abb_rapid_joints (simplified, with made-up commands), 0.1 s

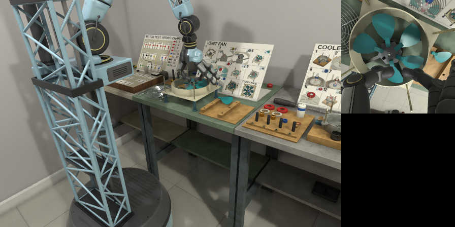R joints 21 28 -21 135 42 21 -4, 426 -278 924, 8 2 -100, 25 -97 0, 16, tips 0 -21 158, 30 125 157, 0 19 160, -30 122 160. Torso joints 555. Camera -541 -923 1322, 68 58 -45, 61 -79 -8
MoveAbsJ [20.7,27.9,-21.2,135.3,42.0,20.6,-3.7], v10, fine, tool0;
g_MoveTo 16.0;
Set_thumb [0.0,-20.7,158.0];
Set_index [30.3,124.9,156.7];
Set_middle [0.0,18.6,160.2];
Set_ring [-30.3,122.0,159.5];
Set_torso [555.2];

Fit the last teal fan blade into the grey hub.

MoveAbsJ [14.1,31.5,-31.3,131.2,42.7,25.8,15.8], v500, fine, tool0;
g_MoveTo 16.2;
Set_thumb [0.0,-20.6,158.1];
Set_middle [0.0,18.7,160.1];
Set_ring [-30.3,124.8,157.3];
